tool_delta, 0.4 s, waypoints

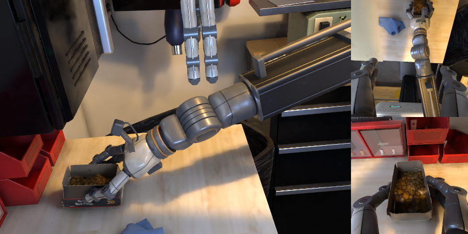R -204 455 524, -87 48 -5, -5 0 100, 62, tips 0 -38 145, 12 40 146, -12 43 147. L 15 190 488, -1 100 0, -2 0 100, 126, tips 0 75 145, 12 -74 147, -12 -74 147. Camera 1430, -5 52 85, 100 10 0

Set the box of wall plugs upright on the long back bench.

R494501503500500500485t500525494i500480496m500480497 L500500500500500500500
